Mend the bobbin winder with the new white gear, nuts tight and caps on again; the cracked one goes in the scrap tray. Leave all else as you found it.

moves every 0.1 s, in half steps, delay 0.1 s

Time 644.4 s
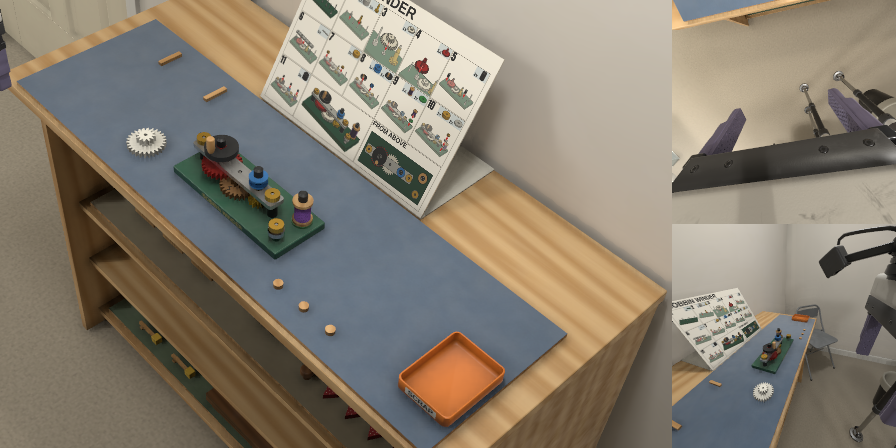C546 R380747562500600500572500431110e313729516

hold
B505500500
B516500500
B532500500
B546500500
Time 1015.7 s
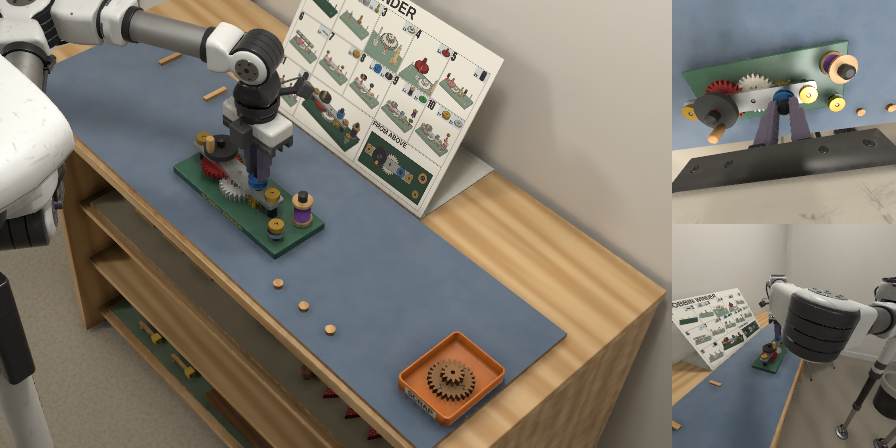C546 R486786550501600500572500431015e398731575

hold
hold
R498508499
R498504499
R498500499
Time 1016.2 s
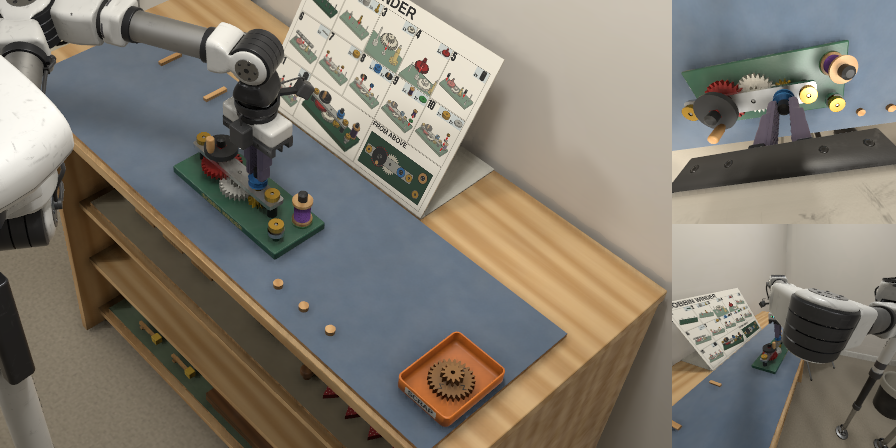C546 R486786550501600500572500431015e398731575

R498496499
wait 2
R498496499500500500515
R497498500
hold
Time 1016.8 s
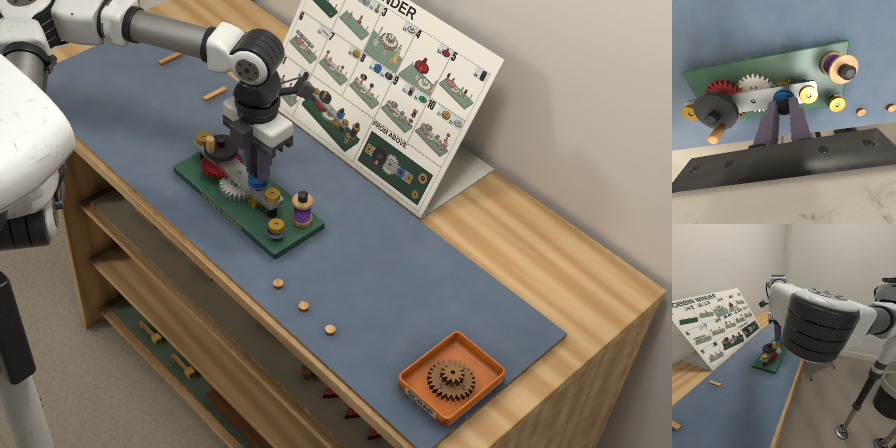C546 R486786550500600500572500431015e398730575

hold
R500500500
hold
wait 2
R503488500
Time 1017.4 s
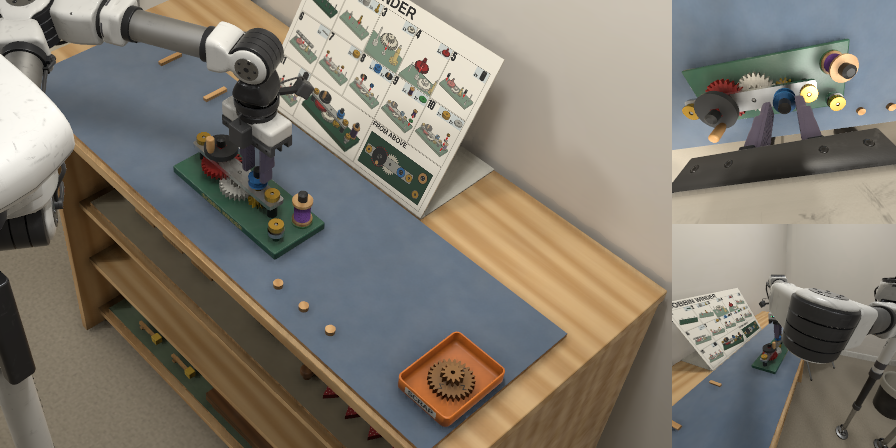C546 R485786550500600500572500431030e398730575

R503472500
R503460500
R500452500500500500505
R498440499
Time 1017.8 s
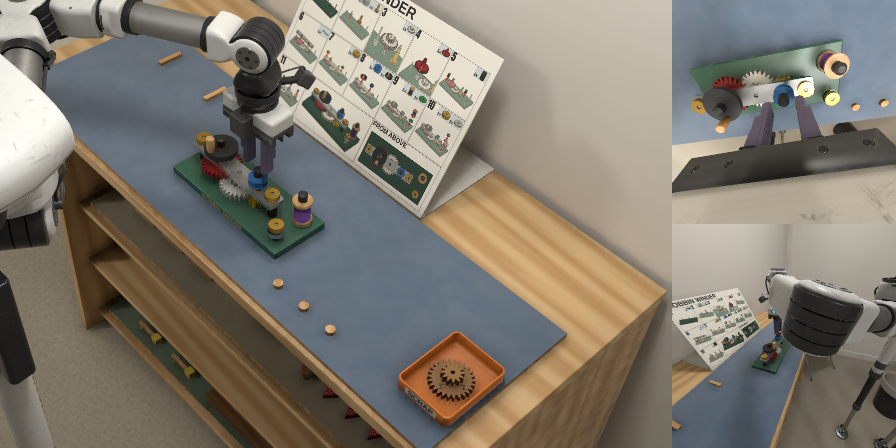C546 R486779550500600500572500431030e398728575

R490432500500500500513
R470434512
R447442527500500500514
R431460537
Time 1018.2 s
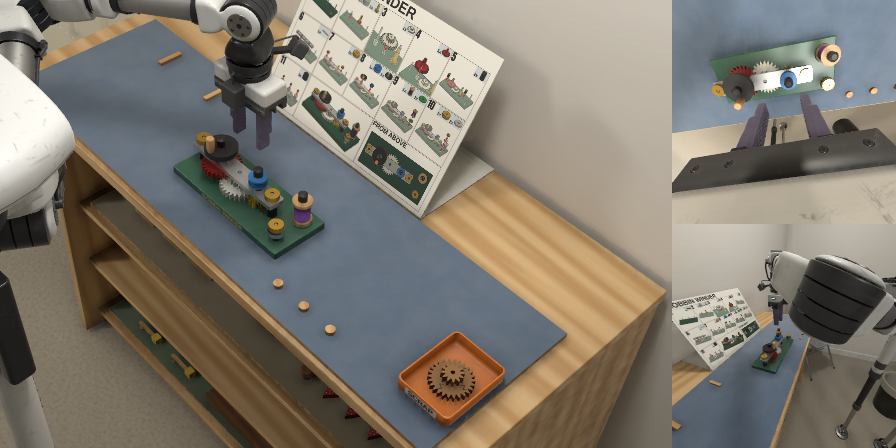C546 R481765552501600500572500431050e396722573

R420474541499500502516e417498479
R415484544e407478466
R414484546502500501517
R414482546e417498463
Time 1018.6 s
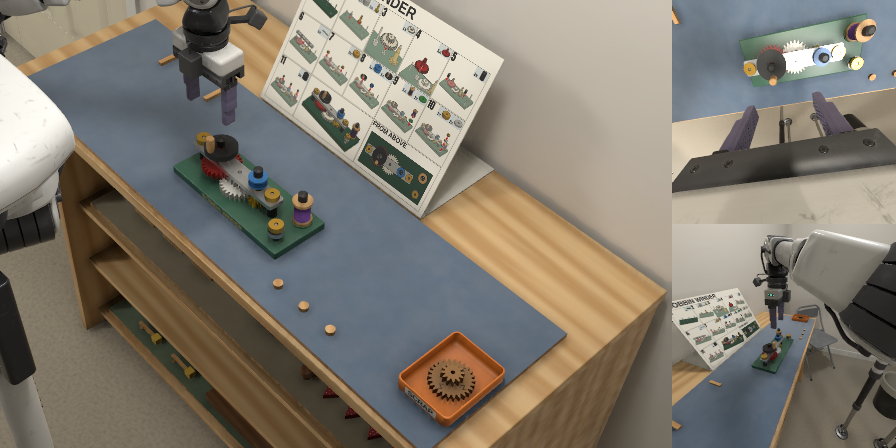C546 R464760561500600500572500431080e378720568

R415482544500500500514e420496458
R418480544
R420482541499500502508e434490454
R427486536
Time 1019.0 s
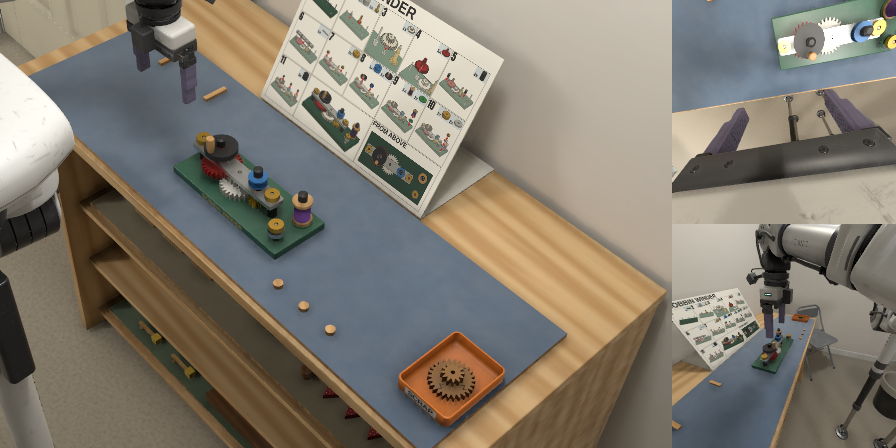C546 R446756570501600500572499431108e361719559

R434486531
R440486529e460506470
R443488529e463486463
R446488525e467472458
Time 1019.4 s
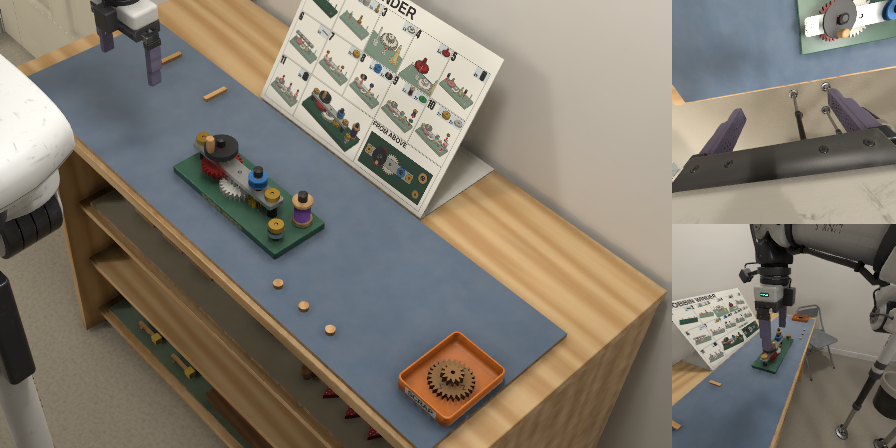C546 R432753577501600499572499431109e350720551

R450490524
R457492522
R465496518
R470496514
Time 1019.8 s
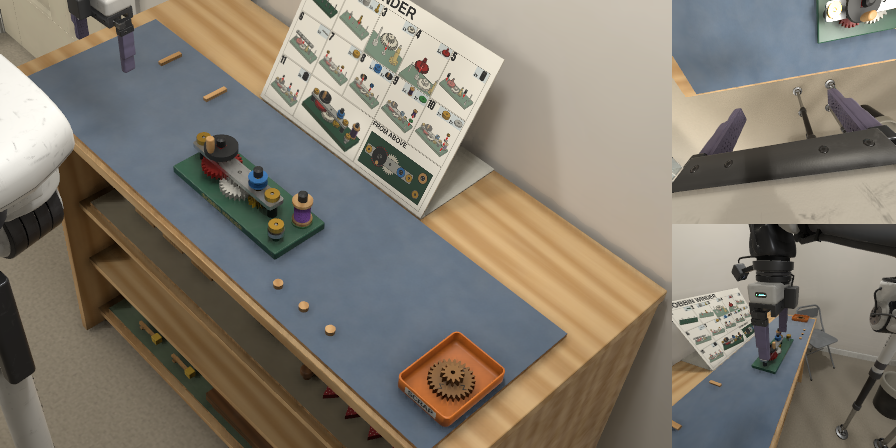C546 R422751581500600499572499431109e344717544

R474496513e489498486
R484498507
hold
hold
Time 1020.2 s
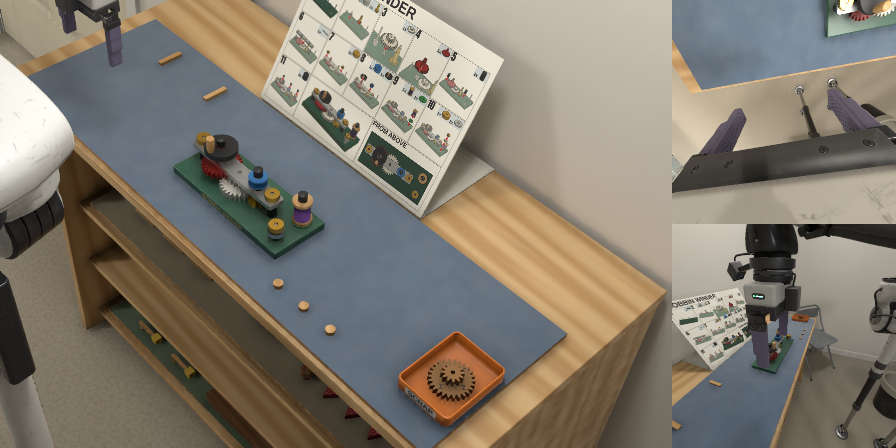C546 R418750583500600499572500431109e342718542

hold
hold
hold
hold
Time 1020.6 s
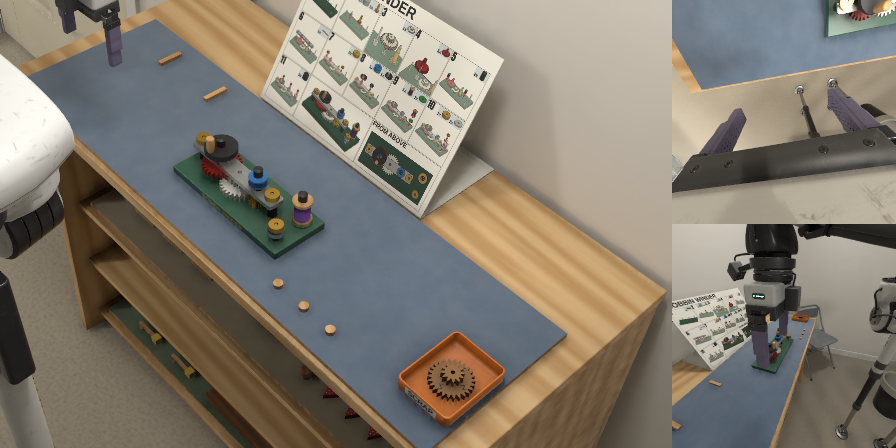C546 R418750583500600500572500431109e342718542

hold
hold
hold
hold
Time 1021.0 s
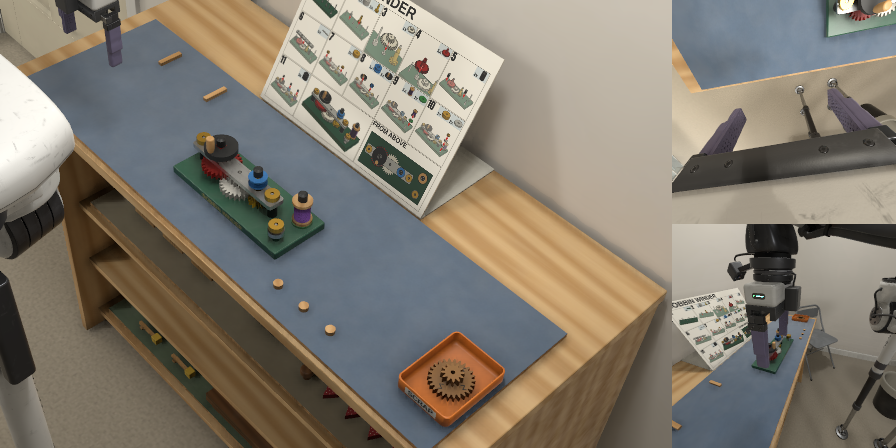C546 R418750583500600500572500431109e342718542

done
